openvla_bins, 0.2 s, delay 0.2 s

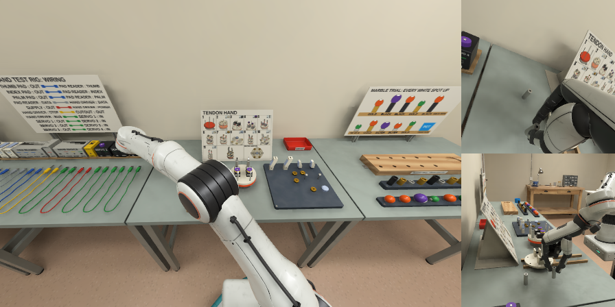R -311 73 825, 0 78 62, 48 -55 69, 0, tips 22 50 176, 23 81 178, 9 62 94, -14 58 83, -30 58 75. Base. Camera 620, 0 -78 -62

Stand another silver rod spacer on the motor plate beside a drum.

128 128 128 128 128 128 0 128 128 128 128 128 128 128 129 127 127 128 127 128 128 128 128 128 128
